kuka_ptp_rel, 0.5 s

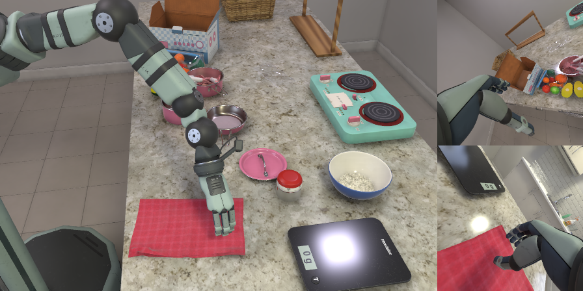R joints 132 58 -50 74 19 -15 48, 149 -770 51, 0 2 -100, -56 -83 -1, 42, tips 13 12 104, 17 67 106, 3 67 105, -11 67 103. L joints 157 -12 62 70 67 -40 -8, 473 -75 445, 0 0 -100, -100 0 0, 81, tips 13 10 103, 18 -89 104, 3 -89 105, -11 -90 102. Torso joints 836. Camera -316 -1137 741, 61 49 -63, 61 -79 -3

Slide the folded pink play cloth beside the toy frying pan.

R: PTP_REL {A1 2.07, A2 -1.24, A3 -2.42, A4 3.31, A5 -1.67, A6 2.67, A7 -1.04}
R: GRIP(42.5)
L: PTP_REL {A1 0.00, A2 0.06, A3 0.02, A4 0.07, A5 0.00, A6 0.04, A7 0.02}
